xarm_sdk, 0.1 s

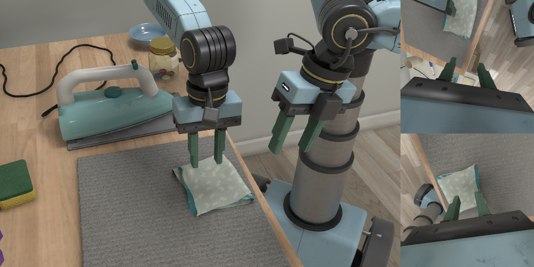R 523 -146 90, 12 6 -99, 69 -72 4, 35. L 506 -2 169, 17 -18 -97, -74 62 -25, 50. Camera 1041 114 618, -69 -36 -63, -47 88 0
right.set_servo_cartesian([523.3, -146.1, 90.3, 177.8, -7.3, 44.0])
right.set_gripper_position(268)
left.set_servo_cartesian([505.9, -1.8, 169.0, -165.8, -1.3, -130.3])
left.set_gripper_position(385)

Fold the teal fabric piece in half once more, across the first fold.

right.set_servo_cartesian([488.3, -135.1, 127.2, 176.2, -11.0, 45.3])
right.set_gripper_position(389)
left.set_servo_cartesian([505.8, -1.9, 169.1, -165.7, -1.2, -130.3])
